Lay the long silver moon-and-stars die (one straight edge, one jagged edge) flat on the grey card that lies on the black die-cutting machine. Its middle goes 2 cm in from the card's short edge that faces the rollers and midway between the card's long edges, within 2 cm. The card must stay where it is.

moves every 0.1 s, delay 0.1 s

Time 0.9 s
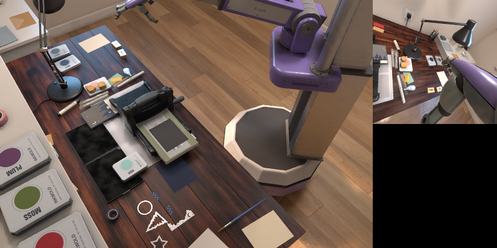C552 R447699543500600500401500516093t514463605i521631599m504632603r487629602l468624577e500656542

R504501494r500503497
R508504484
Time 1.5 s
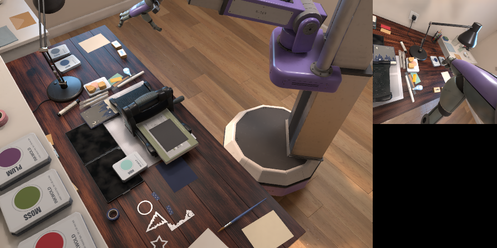C552 R454703528500600500401500515093t514463605i521631599m504632603r487632599l468624577e506660529

R522512446500495500500
R522513446499495499500
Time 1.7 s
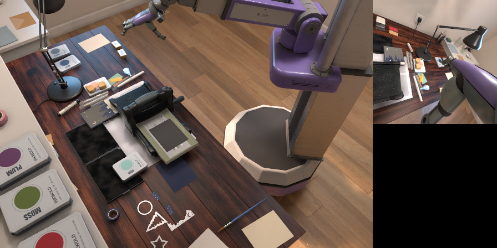C552 R458706517500600501401500513093t514463605i521631599m504632603r487632599l468624577e510662521

R522514446499494499500
R522514447499493499500
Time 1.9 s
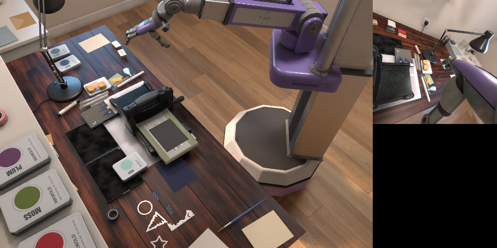C552 R462709506501600501400500509093t514463605i521631599m504632603r487632599l468624577e514664513

R522515447499493500500
R523516447499493499500
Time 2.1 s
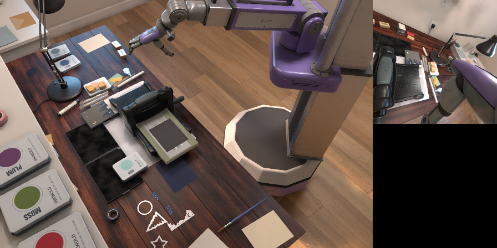C552 R466712495501600500400501504093t514463605i521631599m504632603r487632599l468624577e517667506

R523516447500492499500
R523515447499491499500
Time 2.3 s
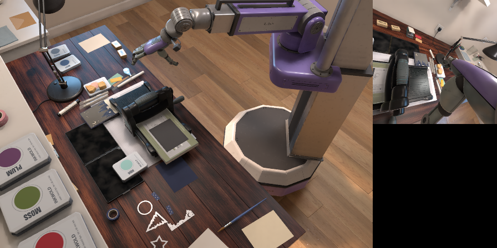C552 R471715485501600501400501499093t514463605i521631599m504632603r487632599l468624577e521670498

R522515446499491499500
R522516445499492499500
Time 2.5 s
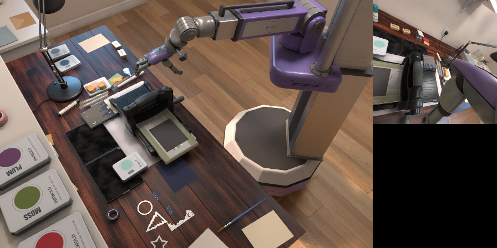C552 R475719474502600501400502493093t514463605i521631599m504632603r487632599l468624577e524672491

R521516445499492500500
R520517447499491500500
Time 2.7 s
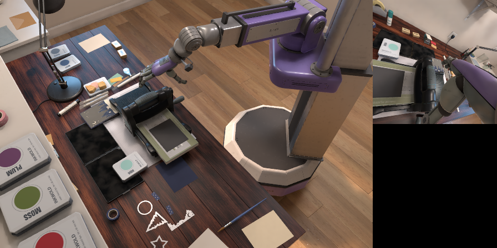C552 R479722463502600501401502488093t514463605i521631599m504632603r487632599l468624577e527675483

R521519449499491499500
R521520450499492499500
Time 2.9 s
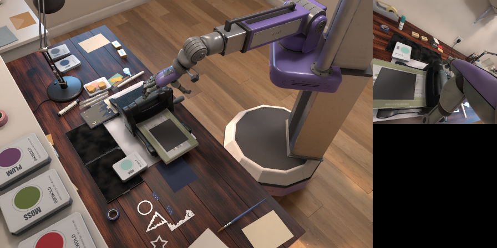C552 R483726453502600501402502482093t514463605i521631599m504632603r487632599l468624577e529678476

R522521450500492499500
R521521450499493499500
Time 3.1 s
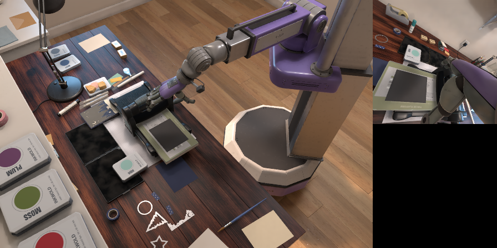C552 R487730443502600501403503477093t514463605i521631599m504632603r487632599l468624577e532681468

R520522450499493499500
R519522450499493500500
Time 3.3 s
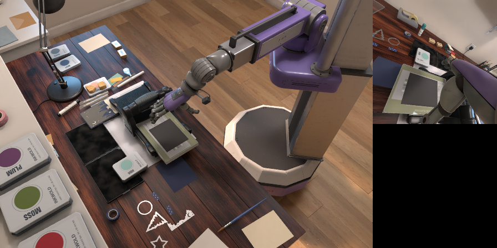C552 R491735432503600501404503472093t514463605i521631599m504632603r487632599l468624577e534685460

R518523449500494500500
R518523450499495500500
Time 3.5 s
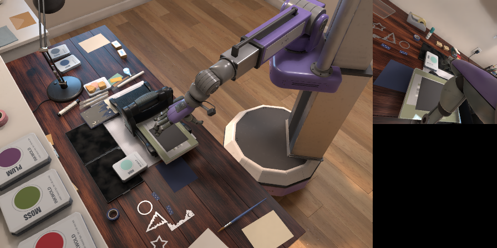C552 R495739422503600502405503468093t514463605i521631599m504632603r487632599l468624577e536689452

R519525450499496499500
R520525450499497500500
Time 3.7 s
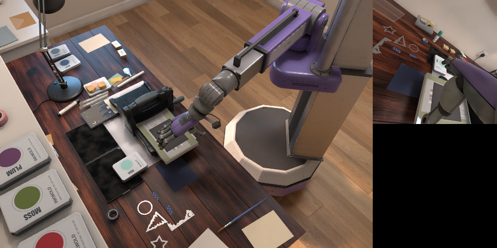C552 R498744412503600502406503465093t514463605i521631599m504632603r487632599l468624577e538693444

R520526450499498500500
R520527451
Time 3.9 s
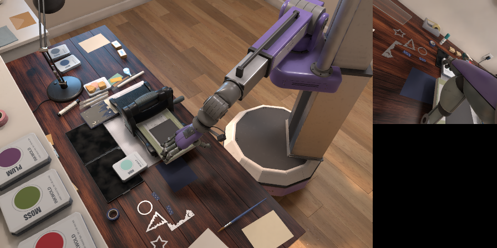C552 R502750402503600502407503464093t514463605i521631599m504632603r487632599l468624577e541697435

R519527452
R520528451
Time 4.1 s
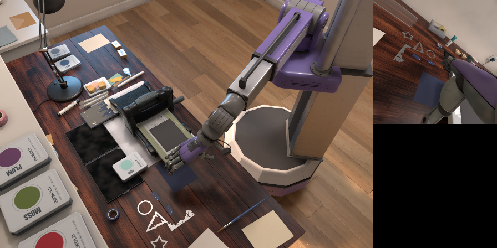C552 R506755392503600501407503464093t514463605i521631599m504632603r487632599l468624577e543702426

R519527450
R518526451
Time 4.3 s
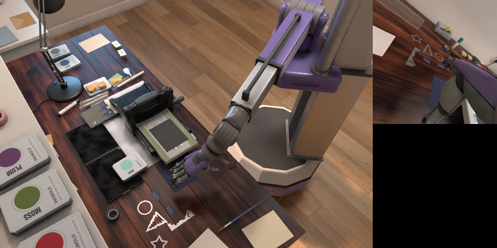C552 R510761382503600501407503464093t514463605i521631599m504632603r487632599l468624577e546707417

R517523454
R516521459
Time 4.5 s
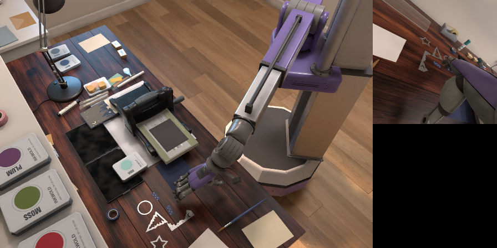C552 R513766373503600501407503464093t514463605i521631599m504632603r487632599l468624577e548711408

R513518467
R509513476
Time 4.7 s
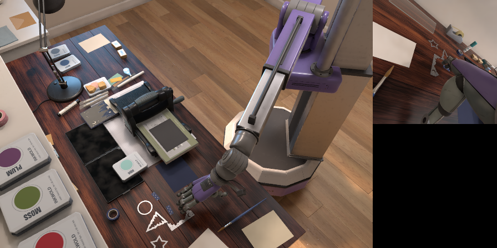C552 R516770366503600501407503464093t514463605i521631599m504632603r487632599l468624577e550715401

R506507486
R503502495
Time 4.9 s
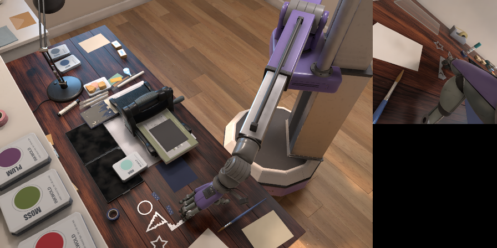C552 R517772362503600501407503464093t514463605i521631599m504632603r487632599l468624577e551717398

hold
R500499501
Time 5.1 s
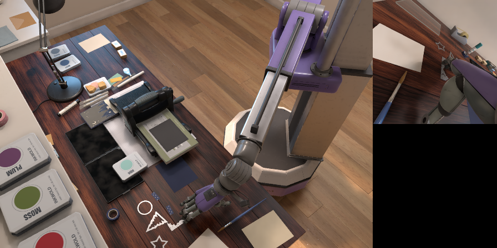C552 R517772362503600501407503464093t514463605i521631599m504632603r487632599l468624577e551717398

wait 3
R500498502
hold
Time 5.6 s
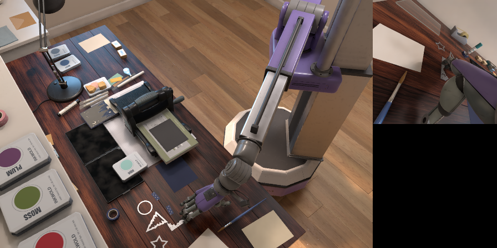C552 R517772362503600501407503463093t514463605i521631599m504632603r487632599l468624577e551717398

hold
hold
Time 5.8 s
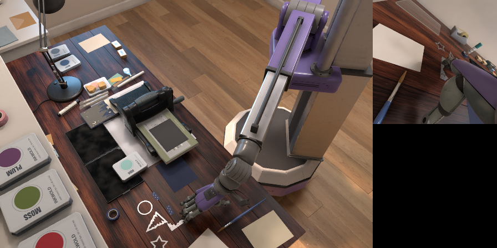C552 R517772362503600501407503463093t514463605i521631599m504632603r487632599l468624577e551717398

R499499500
R498500499
R497501498
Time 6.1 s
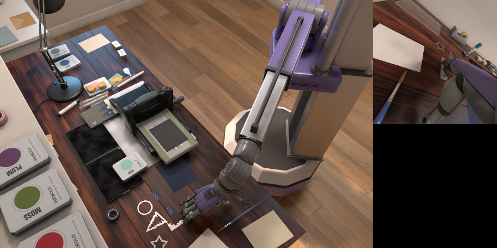C552 R517772362503600501407503463093t514463605i521631599m504632603r487632599l468624577e551717398

R496501498
R495501497
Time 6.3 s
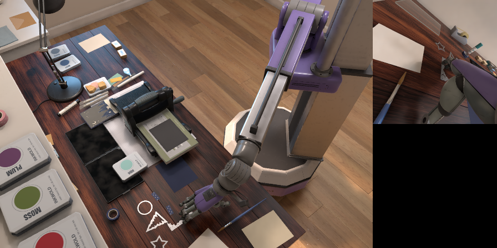C552 R516772361503600501407503463093t514463605i521631599m504632603r487632599l468624577e550717397

R496502498
R497503498
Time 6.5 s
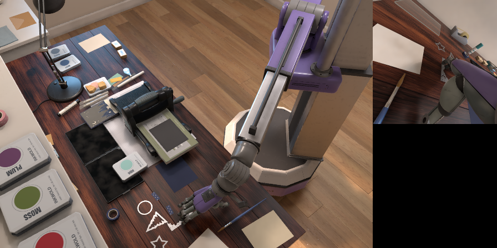C552 R515773361503600501407503463093t514463605i521631599m504632603r487632599l468624577e549718396

R499503499
R499503500
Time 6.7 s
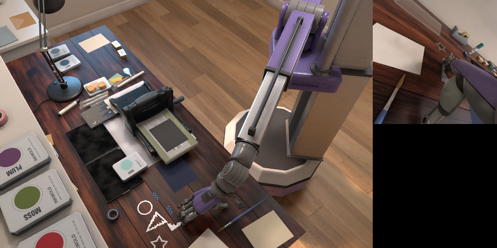C552 R515774360503600501407503463093t514463605i521631599m504632603r487632599l468624577e549718396

R500503501
R500502501
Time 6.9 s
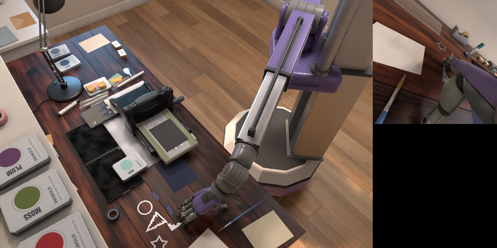C552 R515775360503600501407503463093t514463605i521631599m504632603r487632599l468624577e549719396

R501502501
R501503501
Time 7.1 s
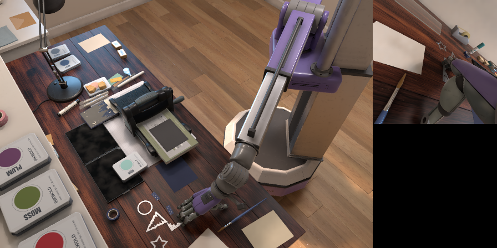C552 R515775360503600501407503463093t514463605i521631599m504633602r487632599l468624577e549719396

R500504501
R500499501
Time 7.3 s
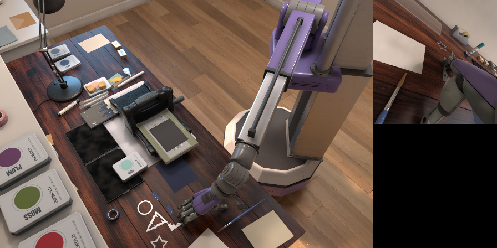C552 R515775360502600501407502463093t514463605i521631599m504633602r487632599l468624577e549720396

hold
Rt501500500m500498502
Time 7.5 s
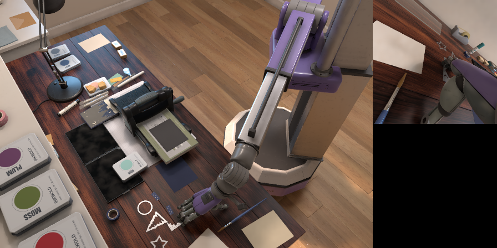C552 R515775360502600501407503463093t514463605i521631599m504633602r487632599l468624577e549720396

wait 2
Rm500498502
R501499501
R505500503501500499500
R509500506m500497502
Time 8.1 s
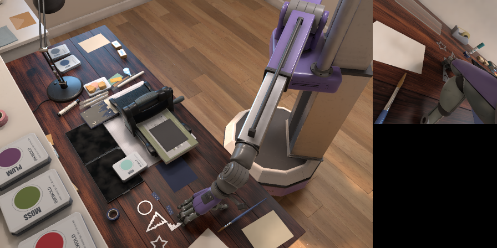C552 R515775360502600501407503463093t515463605i521631599m504633603r487632599l468624577e550719396

R513500509
R516500510
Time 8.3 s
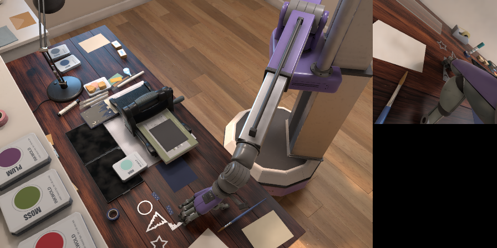C552 R517775362503600501407503463093t515463605i521631599m504634602r487632599l468624577e552719398

R518500511m500496502
R521500512m500496502
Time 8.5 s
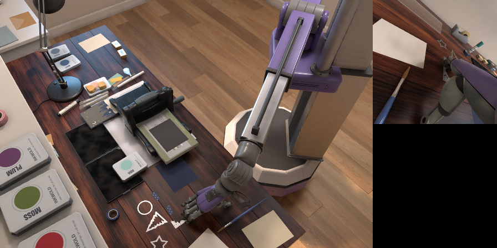C552 R520775363502600501407503463093t515463605i521631599m504633602r487632599l468624577e555719400

R523500514m500496502
R524500515m500496502
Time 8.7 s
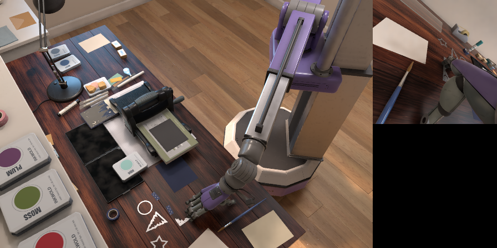C552 R524775366502600501407503463093t515463605i521631599m504632602r487632599l468624577e559719402

R526500517
R527500517
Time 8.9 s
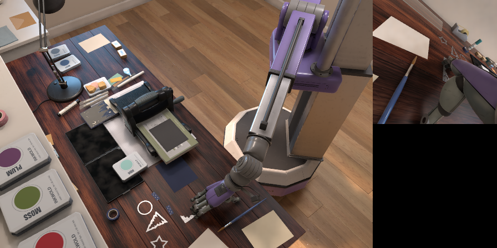C552 R529775369502600501407503463093t515463605i521631599m504632603r487632599l468624577e563719405

R529500518m500497502
R529500518
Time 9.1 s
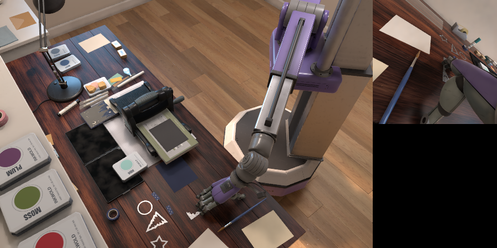C552 R534775372502600501407503463093t515463605i521631599m504631603r487632599l468624577e568719409

R530500519
R530500519m500498502
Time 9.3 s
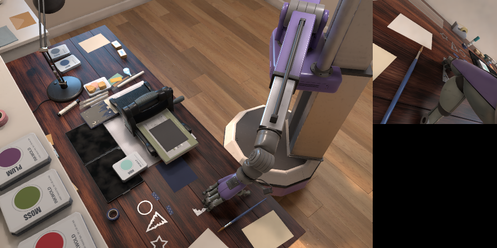C552 R540775375502600501407503463093t515463605i521631599m504631603r487632599l468624577e573719413

R531500519
R531500519
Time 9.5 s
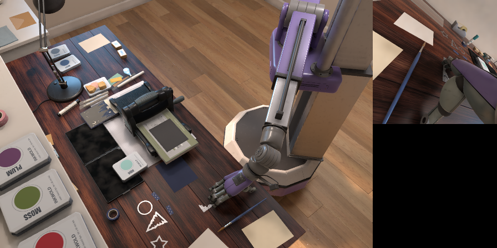C552 R546775379502600501407503463093t515463605i521631599m504632603r487632599l468624577e579719416

R530499519
R531499519
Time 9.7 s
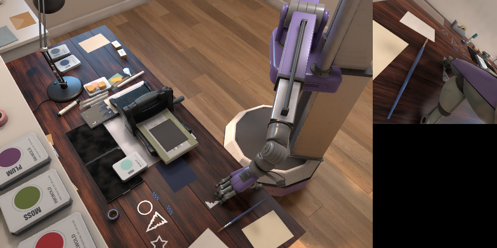C552 R552775382502600501407503463093t515463605i521631599m504632603r487632599l468624577e584718420

R530500519
R529500518
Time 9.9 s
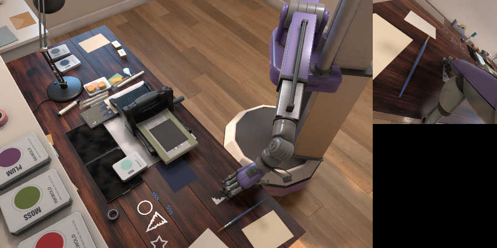C552 R558775386502600501407503463093t515463605i521631599m504632603r487632599l468624577e589718424

R527500518
R527500517
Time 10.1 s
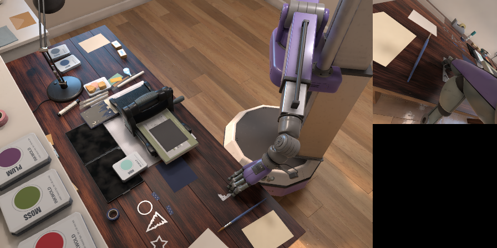C552 R563775389502600501407503463093t515463605i521631599m504632603r487632599l468624577e594718427

R525500516
R524500514
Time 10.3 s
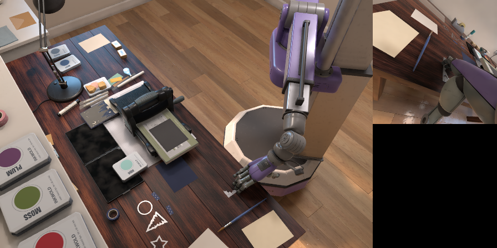C552 R569775393502600501407503463093t515463605i521631599m504632603r487632599l468624577e598718430

R522500514m499498501
R520500513
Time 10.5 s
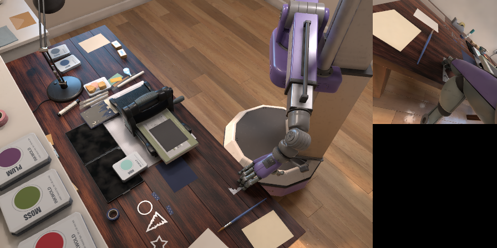C552 R573775395502600501407503463093t515463605i521631599m504632603r487632599l468624577e602718433

R517500512
R515500510
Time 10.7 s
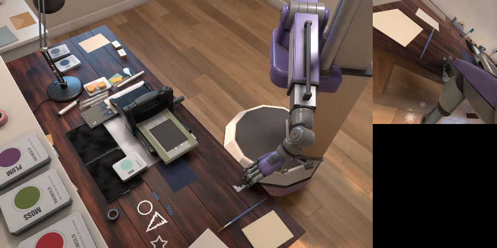C552 R577775398502600501407503463093t515463605i521631599m504632603r487632599l468624577e605718435

R512500508
R509500506
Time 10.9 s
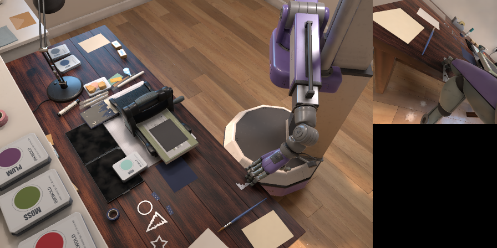C552 R580775399502600501407503463093t515463605i521631599m503632603r487632599l468624577e607718437

hold
Rm501498502
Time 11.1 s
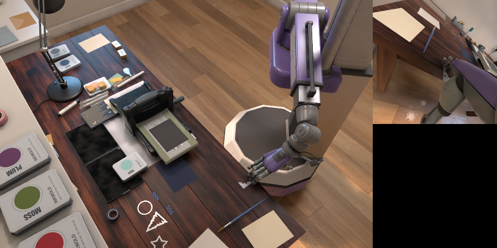C552 R582775400503600501407503463093t515463605i521631599m503632603r487632599l468624577e608718438

hold
hold
R499494501
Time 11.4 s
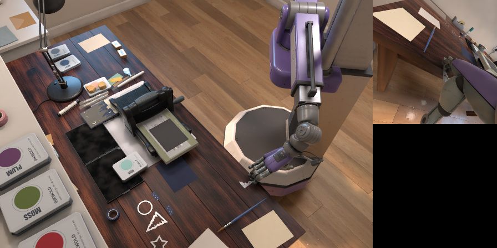C552 R582775400503600501407503463093t515463605i521631599m504632603r487632599l468624577e608717438

R500489501m501498501
R506484501499501498500
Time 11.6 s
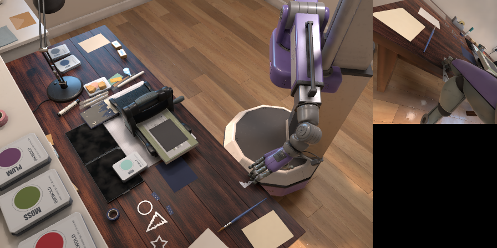C552 R582774400503600502407503464093t515463605i521631599m504631604r487632599l468624577e608716438

R513481500498502497500t500501501i500498502m500498502r500498502l501499502
R522476498497506491500t500505503i500495505m500495505r500495505l502496505
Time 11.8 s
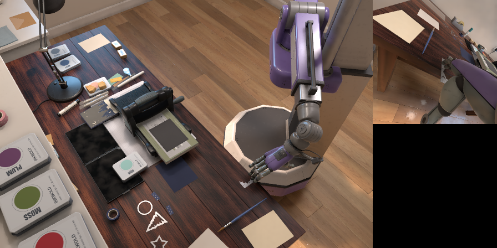C552 R583770400504600501407504464093t515463605i521631599m505630604r487632599l468624577e609713438

R527474496495511485500t500509506i500491508m499492508r500492508l503494508
R527480494493514480500t500509508i500490509m500490508r500490509l503492510
